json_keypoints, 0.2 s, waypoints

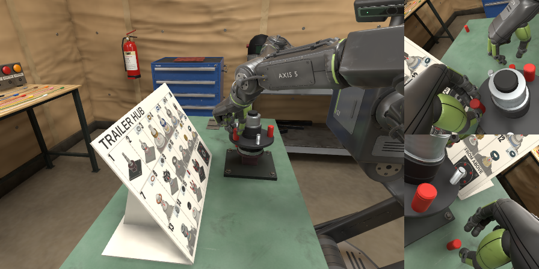R 429 -42 77, -1 0 -100, 86 50 -1, 26, tips 15 26 124, 23 67 126, 6 68 126, -10 40 66, -22 40 59. L 437 122 142, -15 -18 -97, -72 69 -1, 9, tips 16 -35 124, 24 -60 125, 6 -58 124, -10 -43 56, -22 -42 51. Base. Camera 428 748 423, 16 -89 -43, -99 -17 -2
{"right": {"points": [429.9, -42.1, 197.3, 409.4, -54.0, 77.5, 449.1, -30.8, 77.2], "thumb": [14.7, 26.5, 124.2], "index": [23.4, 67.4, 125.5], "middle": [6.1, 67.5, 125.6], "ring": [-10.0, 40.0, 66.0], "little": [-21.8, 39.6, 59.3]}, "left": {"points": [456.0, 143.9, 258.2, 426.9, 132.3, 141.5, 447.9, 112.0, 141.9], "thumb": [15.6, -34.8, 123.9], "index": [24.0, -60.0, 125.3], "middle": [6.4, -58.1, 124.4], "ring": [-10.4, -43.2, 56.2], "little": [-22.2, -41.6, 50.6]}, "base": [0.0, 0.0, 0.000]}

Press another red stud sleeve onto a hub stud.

{"right": {"points": [431.6, -40.9, 155.5, 411.1, -52.8, 35.6, 450.7, -29.8, 35.3], "thumb": [14.8, 26.4, 124.1], "index": [23.4, 67.5, 125.5], "middle": [6.0, 67.6, 125.6], "ring": [-10.1, 40.0, 65.6], "little": [-21.7, 39.6, 59.3]}, "left": {"points": [457.1, 144.1, 258.2, 422.8, 136.5, 141.7, 451.3, 109.0, 141.9], "thumb": [15.5, -29.9, 124.1], "index": [24.3, -64.8, 125.0], "middle": [6.0, -63.0, 124.3], "ring": [-10.5, -43.4, 56.1], "little": [-22.2, -41.6, 51.6]}, "base": [0.1, 0.2, 0.000]}
